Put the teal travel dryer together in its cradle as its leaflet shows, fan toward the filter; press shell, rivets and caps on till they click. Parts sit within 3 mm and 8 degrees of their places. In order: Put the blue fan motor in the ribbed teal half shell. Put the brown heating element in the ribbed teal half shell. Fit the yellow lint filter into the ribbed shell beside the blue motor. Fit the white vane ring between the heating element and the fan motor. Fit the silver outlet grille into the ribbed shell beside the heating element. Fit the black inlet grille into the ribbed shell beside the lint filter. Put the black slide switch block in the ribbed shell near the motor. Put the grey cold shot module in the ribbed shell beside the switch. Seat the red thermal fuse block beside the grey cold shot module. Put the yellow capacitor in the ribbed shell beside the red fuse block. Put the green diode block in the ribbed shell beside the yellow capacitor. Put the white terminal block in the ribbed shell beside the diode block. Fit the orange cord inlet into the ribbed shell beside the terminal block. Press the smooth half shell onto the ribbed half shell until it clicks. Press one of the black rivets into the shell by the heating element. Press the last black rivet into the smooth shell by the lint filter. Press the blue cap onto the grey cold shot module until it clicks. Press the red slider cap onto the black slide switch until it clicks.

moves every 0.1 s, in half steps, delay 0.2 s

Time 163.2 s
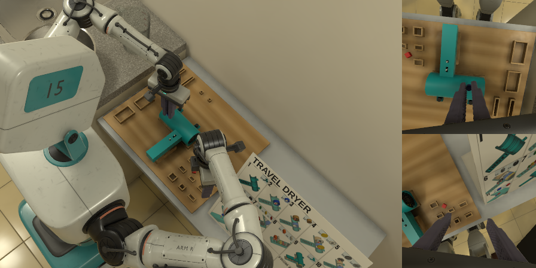C562 R521784355500600500514500401079e536697284 L493795420499600499417500556012e429716458

L504500450500520500500
L508500438
L508500445
L505500462
L502500482
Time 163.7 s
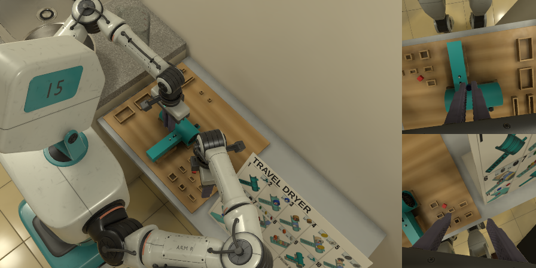C562 R521783355500600500514500401079e536697284 L494795407499600499432500573012e437716453

hold
hold
L500500500
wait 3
L500514500
L500528500
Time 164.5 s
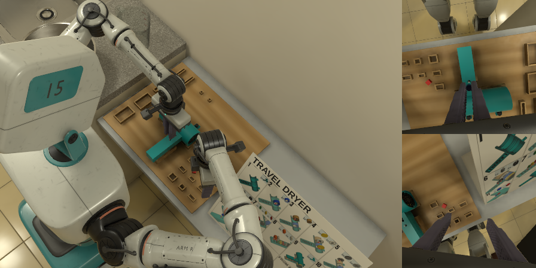C562 R521783355500600500514500401079e536697284 L494795401499600499432500573012e439716451

L500532500
L499528498500502500500e504508499
L499522498
L500514500
L501508502
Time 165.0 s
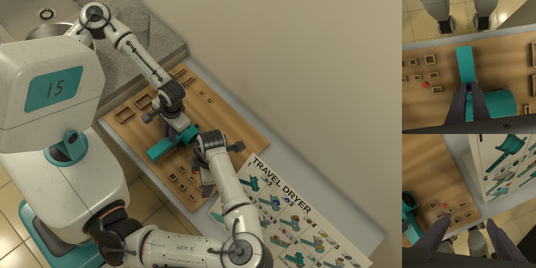C562 R521783356500600500514500401079e536697284 L494802401498600499432500573012e440719451

hold
L500500500
hold
hold
L500504500
L500506500
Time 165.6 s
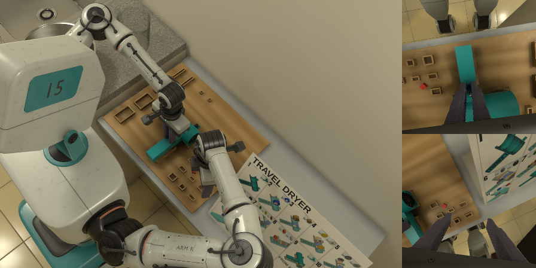C562 R521783355500600500514500401079e536697284 L494804401499600499432500573012e441719451

L500508500
L500510500
hold
L498512501
hold
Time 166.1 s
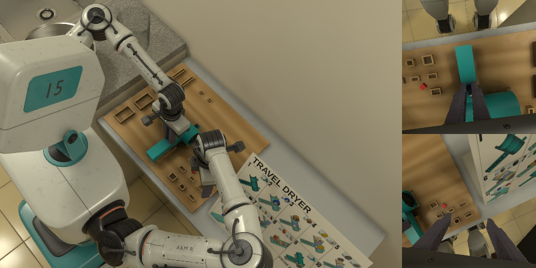C562 R521783355500600500514500401079e536697284 L495804401499600499432500573012e441720451

hold
hold
L500500500
hold
hold
hold
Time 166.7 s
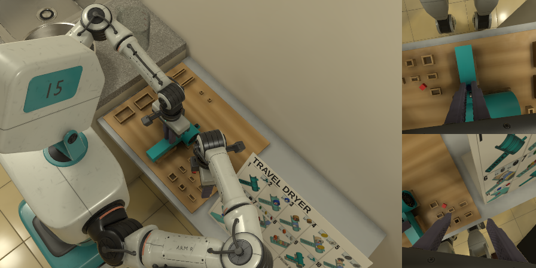C562 R521784355500600500514500401079e536697284 L494804401499600499432500573012e441720451

R500500500500500500460 L501502502500500500515
R500500500500500500460 L501502502500500500511
R500500500500500500460
R500500500500500500460
R500500500500500500464
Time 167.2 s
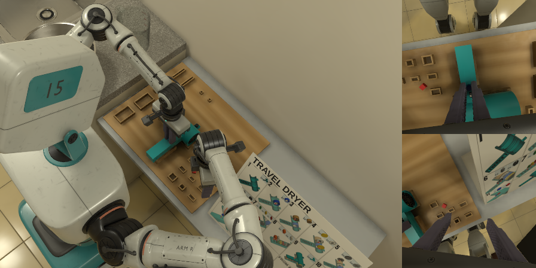C562 R521783355500600500514500401078e536697284 L495805401498600499432500573020e441720451

hold
hold
R496502512500488500500 L500488500
R494502529500474500500 L497472500
R492504537500468500500 L492452506
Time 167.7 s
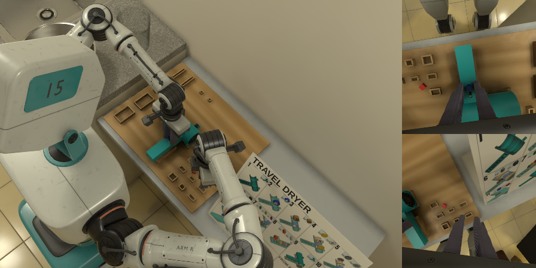C562 R521783355500600500514500401020e536697284 L495805401499600499432500573023e441720451

R491508539500466500500 L488434511
R491510539500464500500 L472428522
R492514537500464500500 L455434537
R493518535500464500500 L443452550500500500500e427474535
R492522533501464502500 L434474559e418484536
